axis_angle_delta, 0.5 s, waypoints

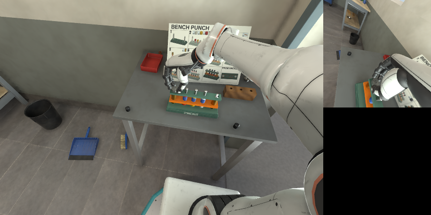R 512 206 129, 0 1 -100, 62 78 1, 21, tips 19 45 176, 34 88 177, 8 87 177, -14 59 80, -31 59 73. Base. Camera 15 171 597, 62 12 -78, 19 -98 0

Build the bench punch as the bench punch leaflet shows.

position: 0.0 0.1 0.1; rotation: 0.01 -0.02 -1.00 8.4; gripper: 0.6; thumb: 0.6 2.2 -0.7; index: -0.2 -1.0 -0.3; middle: 0.0 -0.9 -0.4; ring: -0.1 0.3 -0.1; little: 0.0 0.1 -0.1
base: 0.0 0.0 0.0
